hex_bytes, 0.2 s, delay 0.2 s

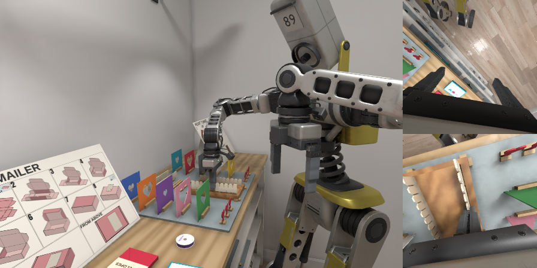R 41 384 955, 3 100 -1, -35 0 -94, 3. L 192 189 508, 0 100 0, 27 0 -96, 110. Base. Camera 441, 0 17 98, 100 2 0

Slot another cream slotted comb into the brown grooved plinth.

7FE7FB80D800800800FFF800800800800800800000800800800
